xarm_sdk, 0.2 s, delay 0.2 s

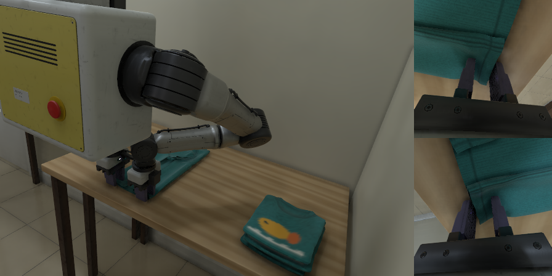R 171 -68 14, 10 0 -99, 99 1 10, 27. L 172 62 14, 10 0 -100, -100 -1 -10, 25. Base. Camera -393 -521 533, 83 39 -40, 47 -87 12
right.set_servo_cartesian([170.9, -67.6, 14.4, 174.0, 0.0, 90.8])
right.set_gripper_position(243)
left.set_servo_cartesian([172.3, 61.8, 14.4, -174.4, -0.2, -89.2])
left.set_gripper_position(230)
base.move(0.0, 0.0, 0.0)

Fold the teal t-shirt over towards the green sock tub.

right.set_servo_cartesian([176.2, -67.3, 12.6, 173.9, -0.1, 90.8])
right.set_gripper_position(159)
left.set_servo_cartesian([178.1, 61.6, 12.9, -174.1, 0.2, -89.2])
left.set_gripper_position(151)
base.move(-0.1, 0.2, 0.0)
